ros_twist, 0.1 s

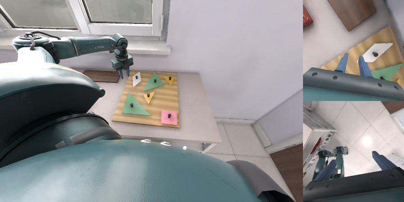R 287 -385 310, 0 0 -100, 0 -100 0, 110. L 419 547 95, 2 12 -99, 98 -20 -1, 32. Base. Head 40 50. Camera 88 49 525, 49 41 -77, 64 -77 0

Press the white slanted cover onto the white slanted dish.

right_twist: {linear: {x: 0.000, y: 0.000, z: 0.000}, angular: {x: 0.00, y: 0.00, z: 0.00}}
right_gripper: {position: 0.110}
left_twist: {linear: {x: 0.169, y: -0.014, z: -0.022}, angular: {x: 0.00, y: 0.00, z: 0.00}}
left_gripper: {position: 0.032}
cmd_vel: {linear: {x: 0.000, y: 0.000}, angular: {z: 0.00}}
head: {pan: 0.00, tilt: 0.00}
